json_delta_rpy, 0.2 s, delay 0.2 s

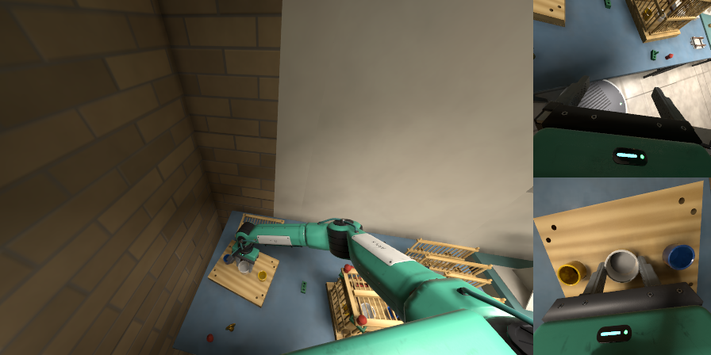R 510 23 51, -19 14 -97, 57 82 1, 54. L 114 16 168, 30 -66 -69, -70 -64 32, 110. Base. Head -10 40. Camera 137 -14 892, 75 -13 -65, -17 -98 0

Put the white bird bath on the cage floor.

{"right": {"position": {"x": 0.5, "y": 0.2, "z": 0.3}, "grip": 0.64}}
